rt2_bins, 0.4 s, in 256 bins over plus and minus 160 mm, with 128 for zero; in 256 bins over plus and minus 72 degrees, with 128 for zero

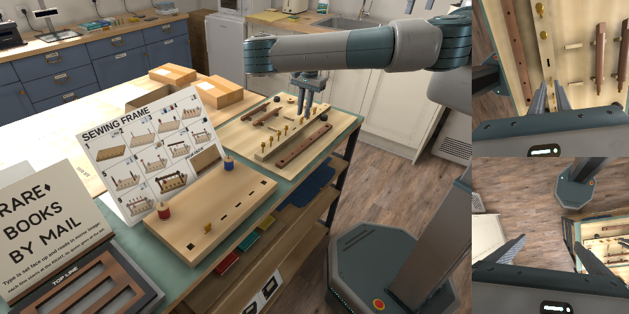R 438 -280 430, 0 0 -100, 0 100 0, 128. L 488 235 87, 1 0 -100, 96 28 1, 21. Base. Camera -259 1015 679, 67 -41 -62, -53 -85 -2

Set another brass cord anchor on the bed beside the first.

0 128 128 128 128 128 128 0 129 128 115 127 129 129 213 128 128 128
